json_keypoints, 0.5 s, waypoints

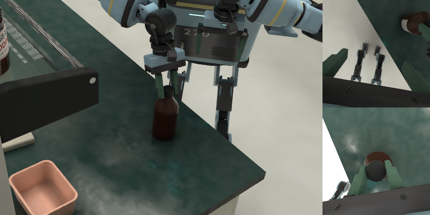R 522 -115 168, 28 20 -94, 59 -81 0, 35. L 432 17 269, 0 0 -100, 0 -100 0, 110. Camera 1653 -64 1067, -76 -4 -65, -12 99 7
{"right": {"points": [488.6, -139.3, 280.5, 506.1, -92.7, 167.8, 538.4, -137.4, 167.9]}, "left": {"points": [432.2, 17.1, 389.1, 432.3, -48.0, 269.2, 432.1, 82.0, 269.1]}}

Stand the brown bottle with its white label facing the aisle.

{"right": {"points": [488.6, -139.3, 278.5, 486.0, -65.1, 165.8, 558.5, -165.1, 165.9]}, "left": {"points": [432.0, 17.3, 389.2, 432.2, -47.8, 269.3, 432.0, 82.2, 269.2]}}
